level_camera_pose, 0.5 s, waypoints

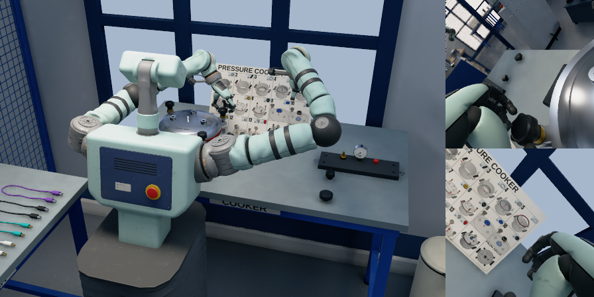R 242 783 1625, 0 100 0, 33 0 94, 28, tips 13 11 90, 13 67 91, 5 36 62. L -6 894 1735, 0 100 0, -82 0 57, 29, tips 13 -11 91, 13 -67 92, 6 -37 62. Base. Camera 1924, -1 52 85, 100 1 0
R561696656500600500533500594028t500500500i500500500m500500500 L498723684500600500418500557029t500500500i500500500m500500500 B500500500

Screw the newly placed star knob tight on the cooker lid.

R560696656500600500534500594027 L498723684500600500418500557022t500499500i501510500m500500499
